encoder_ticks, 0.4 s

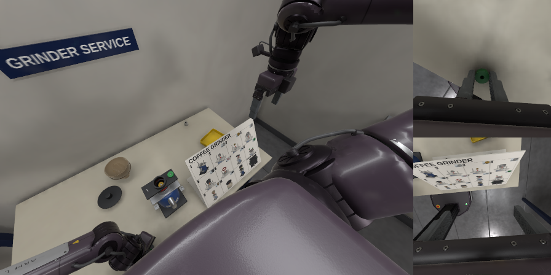R joints 28 141 -16 126 -76 47 112, 283 -427 464, 0 0 -100, 0 -100 0, 110. L joints 71 36 -126 115 -51 -33 12, 259 140 18, 0 0 -100, 50 -87 0, 24. Torso joints 805. Base. Camera 112 -49 751, 50 -39 -77, -62 -79 0
2365,3648,1866,3481,1180,2579,3319,110,2856,2455,618,3356,1465,1676,2189,24,805,0,0,2048

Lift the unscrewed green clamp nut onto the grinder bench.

2363,3649,1868,3479,1179,2580,3319,110,2852,2453,616,3351,1468,1676,2186,42,804,0,0,2048
